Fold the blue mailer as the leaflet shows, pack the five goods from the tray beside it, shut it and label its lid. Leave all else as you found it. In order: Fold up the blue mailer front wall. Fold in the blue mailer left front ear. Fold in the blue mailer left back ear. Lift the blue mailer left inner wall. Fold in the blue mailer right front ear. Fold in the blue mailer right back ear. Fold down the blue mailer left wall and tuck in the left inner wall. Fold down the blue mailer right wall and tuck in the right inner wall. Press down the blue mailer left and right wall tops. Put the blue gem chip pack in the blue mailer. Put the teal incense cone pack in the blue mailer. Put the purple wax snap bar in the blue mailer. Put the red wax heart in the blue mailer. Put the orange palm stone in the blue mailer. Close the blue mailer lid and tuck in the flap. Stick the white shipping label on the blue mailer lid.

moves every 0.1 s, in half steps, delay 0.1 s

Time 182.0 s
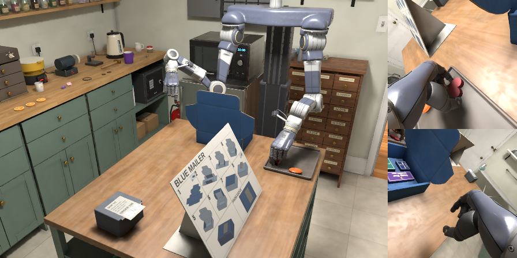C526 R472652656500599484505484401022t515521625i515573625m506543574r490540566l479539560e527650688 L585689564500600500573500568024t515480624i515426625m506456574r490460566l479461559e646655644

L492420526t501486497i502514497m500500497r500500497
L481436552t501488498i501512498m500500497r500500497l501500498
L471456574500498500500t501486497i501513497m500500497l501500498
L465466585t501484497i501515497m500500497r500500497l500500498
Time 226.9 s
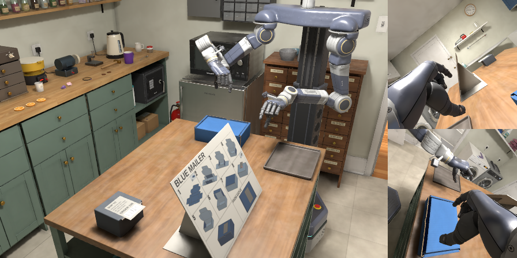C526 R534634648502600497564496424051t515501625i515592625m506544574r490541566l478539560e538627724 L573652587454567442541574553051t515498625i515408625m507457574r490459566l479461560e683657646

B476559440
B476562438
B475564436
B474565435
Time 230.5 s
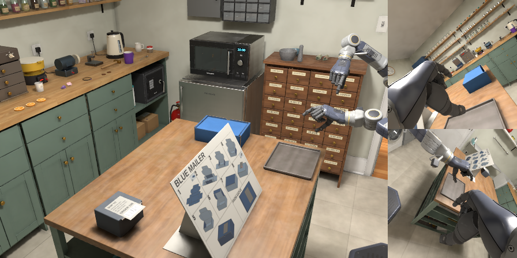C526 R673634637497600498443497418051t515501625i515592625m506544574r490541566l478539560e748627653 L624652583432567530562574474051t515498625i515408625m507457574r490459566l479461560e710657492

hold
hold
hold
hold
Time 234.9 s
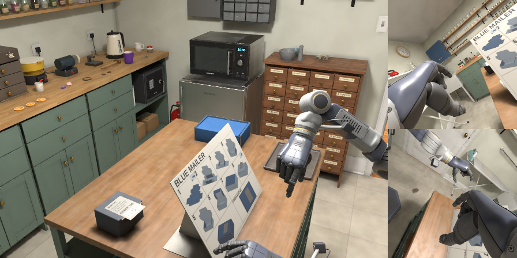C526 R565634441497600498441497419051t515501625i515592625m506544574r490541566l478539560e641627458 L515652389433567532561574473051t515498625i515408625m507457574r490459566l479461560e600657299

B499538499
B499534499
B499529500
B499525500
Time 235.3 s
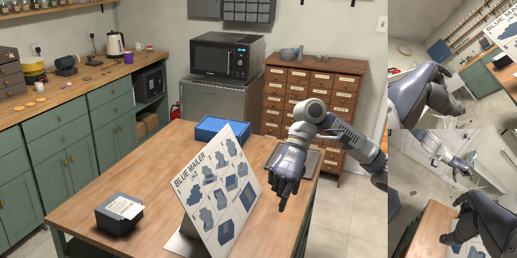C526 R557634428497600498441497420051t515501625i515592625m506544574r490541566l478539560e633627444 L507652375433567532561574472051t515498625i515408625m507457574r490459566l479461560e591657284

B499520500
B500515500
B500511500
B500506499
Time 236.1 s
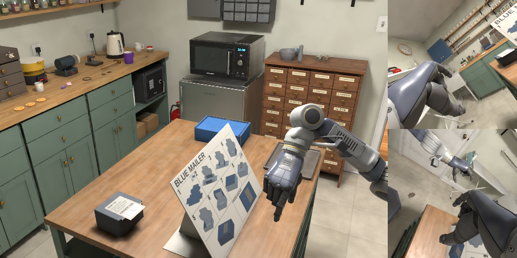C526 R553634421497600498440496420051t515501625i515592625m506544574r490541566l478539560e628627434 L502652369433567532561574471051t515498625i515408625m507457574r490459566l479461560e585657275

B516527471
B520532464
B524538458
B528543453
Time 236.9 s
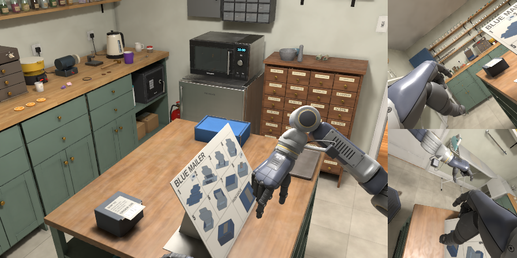C526 R544634422497600499421496439051t515501625i515592625m506544574r490541566l478539560e621627417 L482652384444567548551574457051t515498625i515408625m507457574r490459566l479461560e541657272

B539558435
B539559434
B539559433
B538557435
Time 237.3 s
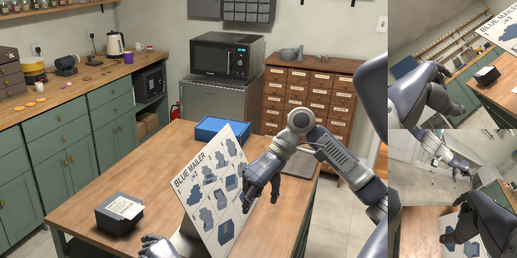C526 R537634424497600499411497456051t515501625i515592625m506544574r490541566l478539560e612627404 L469652400455567559542574447051t515498625i515408625m507457574r490459566l479461560e505657278

B537556437
B536554439
B534551442
B531547447
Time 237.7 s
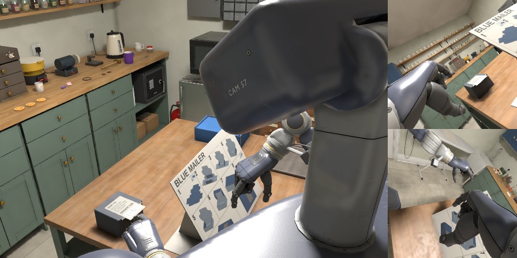C526 R532634428496600500404497473051t515501625i515592625m506544574r490541566l478539560e601627394 L460652417467567566531574441051t515498625i515408625m507457574r490459566l479461560e472657291

B527543452
B524538458
B520533464
B516527470
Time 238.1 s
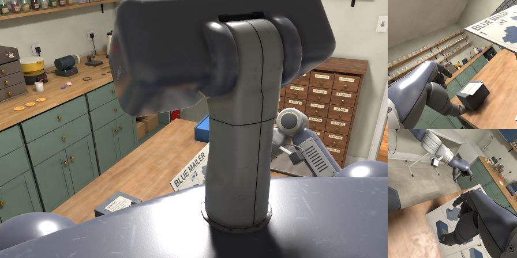C526 R528634432497600501401497488051t515501625i515592625m506544574r490541566l478539560e590627386 L455652432477567571522574436051t515498625i515408625m507457574r490459566l479461560e445657308

B512520478
B508513486
B504506493
hold
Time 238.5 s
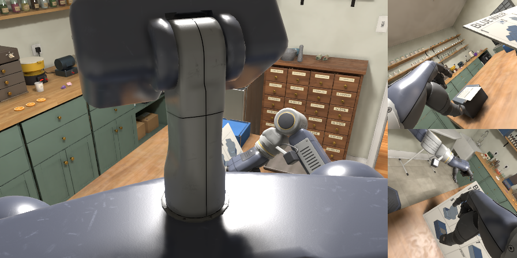C526 R526634433497600501400497493051t515501625i515592625m506544574r490541566l478539560e587627384 L454652437481567572519574435051t515498625i515408625m507457574r490459566l479461560e438657313

hold
hold
hold
hold
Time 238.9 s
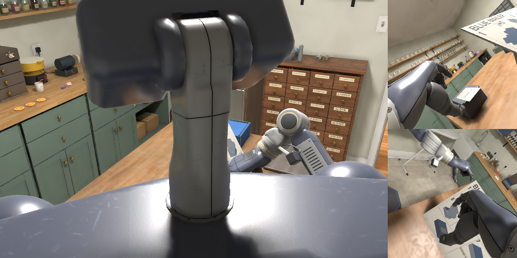C526 R528634433496600501400496493051t515501625i515592625m506544574r490541566l478539560e587627384 L455652437481567572518574436051t515498625i515408625m507457574r490459566l479461560e438657313

L486538518510500502500t500495500i500506500
L477576536518502504500t500489500i500512500
L481586546518504506500i500512500
L489574550518502504500t500490500i500511500
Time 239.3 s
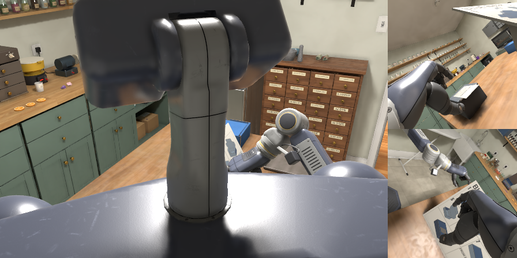C526 R527634433497600501400497493051t515501625i515592625m506544574r490541566l478539560e587627385 L452662442479561577516580442040t515492625i515417625m507457574r490459566l479461560e439657313

L493560556518502504500t500490500i500505500
L495544558516502504500t500491500i500505500
L497522536t500499499i501505499
Lt501486497i502520496m500500497r500500498l500499498
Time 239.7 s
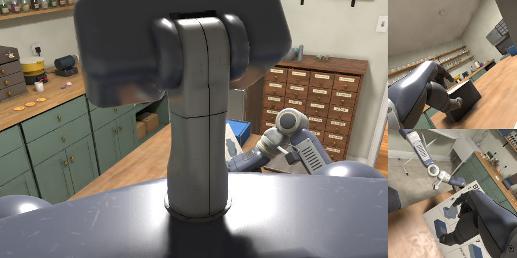C526 R527634433497600501400497493051t515501625i515592625m506544574r490541566l478539560e587627385 L451674455478551584512586451025t515481625i515425625m507457574r490459566l479461560e444657324

Lt500497499i500504499m499500500r501500500l500499500
Lt501482496i501515496m500500498r500500498l500499498
Lt499505501i499491502m500500502r500500501l500500501
Li499492502m500500501
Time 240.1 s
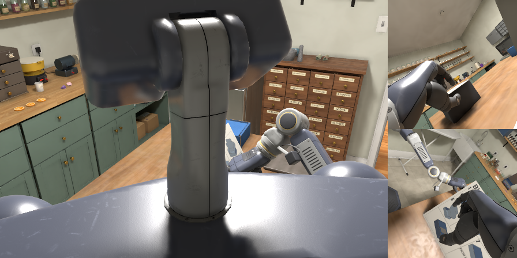C526 R527634433496600501400497493051t515501625i515592625m506544574r490541566l478539560e587627384 L451674455479550584512586451007t516470622i516439623m506457573r490459565l478460558e445657325

L494500508502500500500
L488500522
L484500530l501500500
L481500532
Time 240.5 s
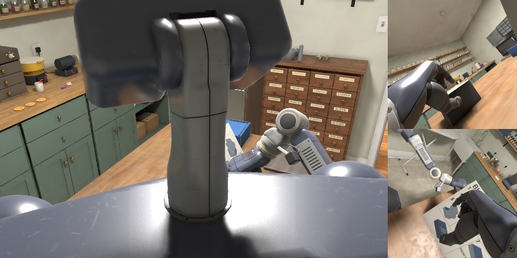C526 R527634433496600501400497493051t515501625i515592625m506544574r490541566l478539560e587627384 L449674459479550584512587452021t515479624i515428625m506457574r490459566l478461559e445657328

L484500524
L492498510
hold
hold
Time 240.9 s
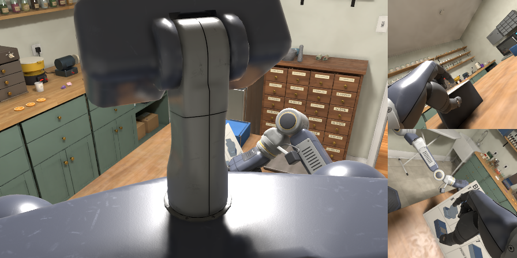C526 R527634433496600501400497493051t515501625i515592625m506544574r490541566l478539560e587627384 L447675463479550584512587452022t515479624i515428625m506457574r490459566l479461559e447657332

hold
hold
hold
L498498496
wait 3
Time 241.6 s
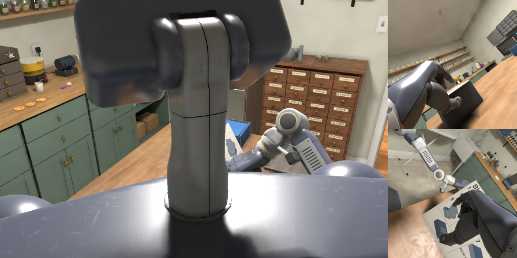C526 R527634433496600501400497493051t515501625i515592625m506544574r490541566l478539560e587627384 L447674463479550584512587452022t515479624i515428625m506457574r490459566l479461559e447657332

Lt500495500i500505500
hold
Li500505500
Lt500497500i500505500
Lt500497500i500505500
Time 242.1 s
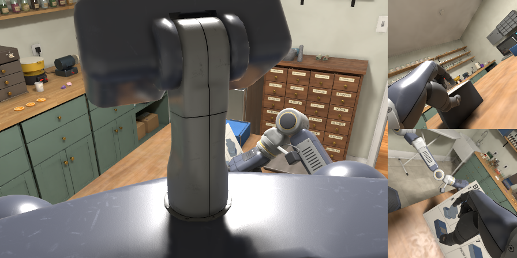C526 R527634433496600501400497493051t515501625i515592625m506544574r490541566l478539560e587627384 L447674463479550584512587452015t515475624i515432625m506457574r490459566l479461559e447657332

Li500505500
Lt500497500i500505500
Lt500497500i500505500
Lt500496500i500506500
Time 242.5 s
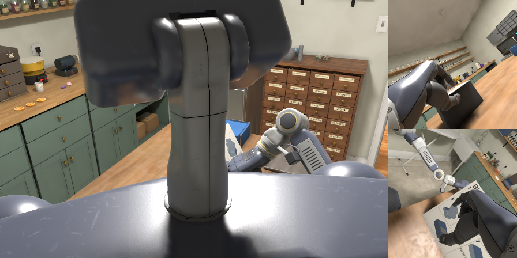C526 R527634433496600501400497493051t515501625i515592625m506544574r490541566l478539560e587627384 L447674463479550584512587452009t515472624i515438626m506457574r490459566l479461559e447657332

Lt500496500i501506500
Lt500496500i501506500
Lt500496500i501506499
Lt500496500
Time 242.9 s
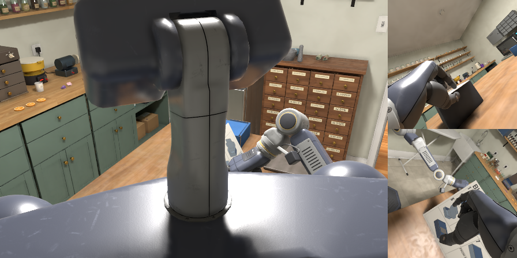C526 R527634433496600501400497493051t515501625i515592625m506544574r490541566l478539560e587627384 L447674463479550584512587452001t515467624i516445626m506457574r490459566l479461559e447657332

Lt500496501i500502500
Lt500496500i499500500
Lt500495500
Lt501485494i503516493m500500499r500500499l500500499
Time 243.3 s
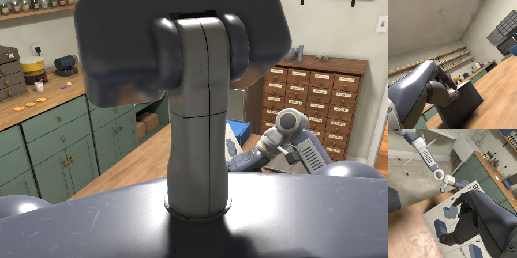C526 R527634433496600501400497493051t515501625i515592625m506544574r490541566l478539560e587627384 L447674463479550584512587452000t515463625i516447626m506457574r490459566l479461559e447657332

Lt504470486i506529484m500500497r500500497l500500497
Lt506459475i509539473
Li509537474m500500497r500500497
Lt506460476i509539473m500500497r500500497l501499498
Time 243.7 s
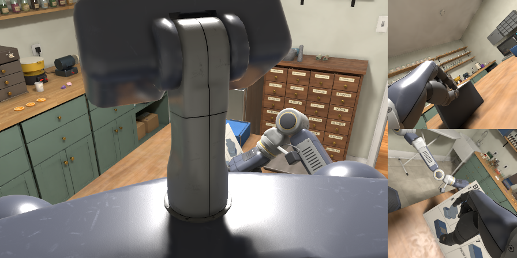C526 R527634433496600501400497493051t515501625i515592625m506544574r490541566l478539560e587627384 L446674463478549584513587453000t515460624i517451625m506457572r490460563l479461557e447657332

L502500496t505461477m500500497l501499498
L504490494m500500497r500500497l501499498
L508478492m500500497l500500498
L512470490t505462478m500500497r500499497l500500498
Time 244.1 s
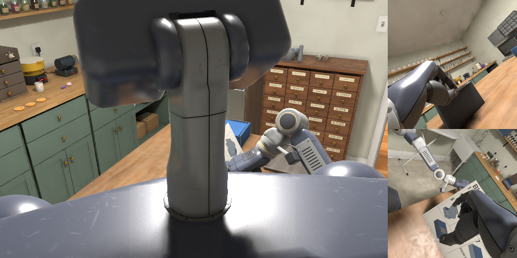C526 R527634433497600501400497493051t515501625i515592625m506544574r490541566l478539560e587627384 L446673463478549584513587453000t516459623i517450625m506457568r490459561l479460555e447657332

L510460480
L509450466t506466479i509540472m500500497r500499498l500499498
L505444450
L503438440t509468481m500499498r500499498
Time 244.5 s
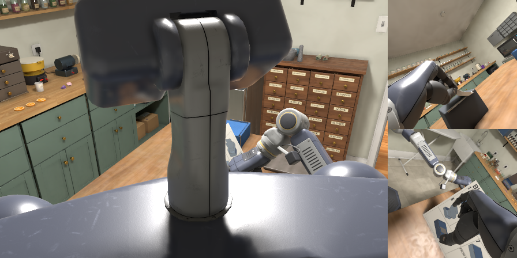C526 R527634433496600501400496493051t515501625i515592625m506544574r490541566l478539560e587627384 L449663457479550584512587452000t510454621i518453624m506456564r490459558l478459552e445657324

L501436432t511474484i506523481m500499499l500499499
L503438426t510478488i503514489r499499499
L507442424
L509446424t509485492i501505496
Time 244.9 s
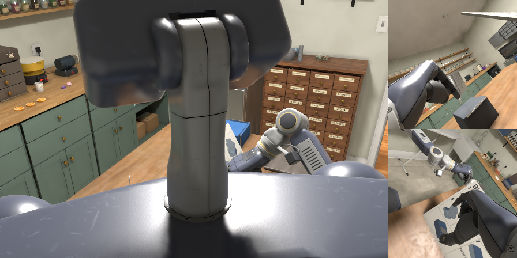C526 R527634433496600501400496493051t515501625i515592625m506544574r490541566l478539560e587627384 L450651445479550584512587452000t509441615i522475612m506454563r490458556l478458551e439657315

L513450422t509482489i502510491r500499500
L513452420
L509464438i502509492m501502500
L505482470t507483490i502508494
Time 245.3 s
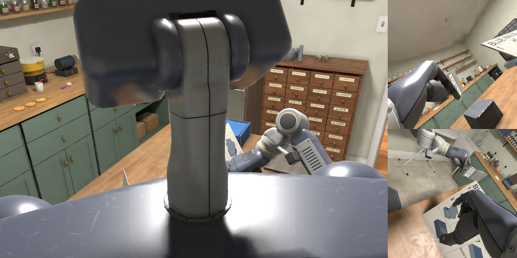C526 R527634433496600501400497493051t515501625i515592625m506544574r490541566l478539560e587627385 L453640428479550584512587452000t511440615i522476612m506453564r490457556l478458551e432654303

Lt507484490
Li502509493m500502500
Li502511490
Li503512490
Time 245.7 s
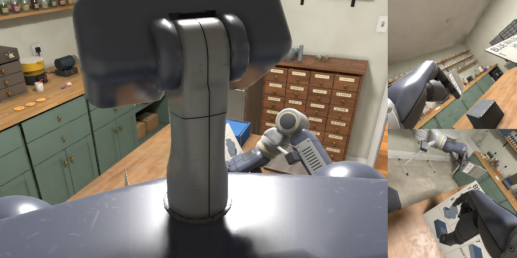C526 R527634433496600501400497493051t515501625i515592625m506544574r490541566l478539560e587627385 L453638424479550584512587452000t512439614i521473614m506452564r490457556l478458551e430653301

L498500496t507485491i503511491
Li502509493
Li502510491
Li503511490
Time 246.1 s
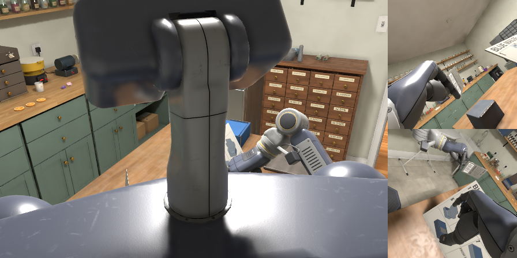C526 R527634433497600501400497493051t515501625i515592625m506544574r490541566l478539560e587627385 L453638424479550584512587452000t512439614i521473614m506452564r490457556l478458551e430653301

B500499501
Li502508493 B497495505
Li502507494 B493489512
B489482519
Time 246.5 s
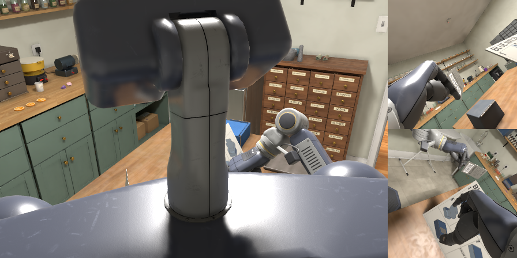C526 R527634433497600500400497492051t515501625i515592625m506544574r490541566l478539560e588627385 L453638423478550584513587452000t512439615i522476611m506452564r490457556l478458551e433653299

B485475527
B481468534
B478463540
B475457546
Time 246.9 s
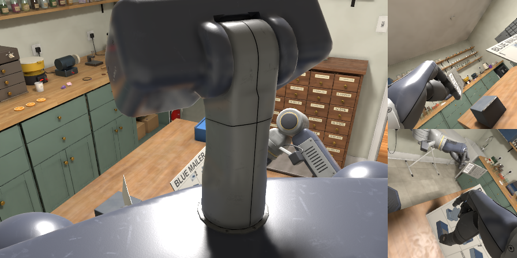C526 R529634429497600500401497483051t515501625i515592625m506544574r490541566l478539560e595627388 L456638413470550582517587453000t512439615i522476611m506452564r490457556l478458551e449653287

B473452551
B471448556
B469445559
B467442562
